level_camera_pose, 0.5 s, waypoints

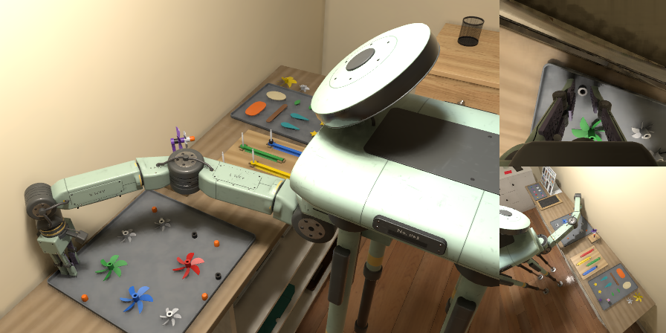R -548 1015 803, 0 100 0, 20 0 98, 26. Base. Camera 1041, -3 65 76, 100 5 0
R363754451500600500520500598026 B500500500

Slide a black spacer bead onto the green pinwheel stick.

R363754451500600500520500598000
